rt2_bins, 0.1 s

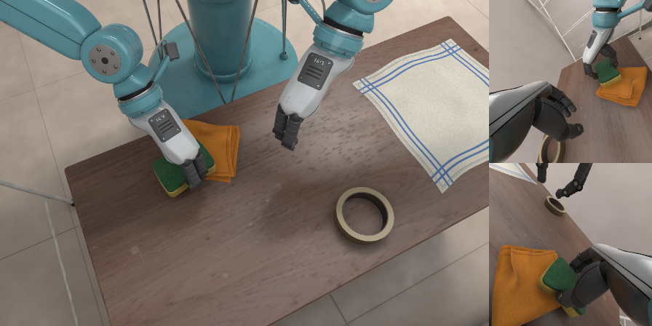R 468 115 530, 0 0 -100, 54 84 0, 41, tips 15 18 124, 21 74 125, 4 74 125. L 385 275 614, -1 0 -100, -98 20 1, 26, tips 15 -26 124, 21 -68 125, 4 -67 125. Camera 711 302 1099, -44 -15 -89, -32 95 0

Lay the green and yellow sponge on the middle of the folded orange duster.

0 127 128 131 128 128 128 186 128 128 128 128 128 128 128 128 128 128 128 128 128 128 128 186 128 128 128 128 128 128 128 128 128
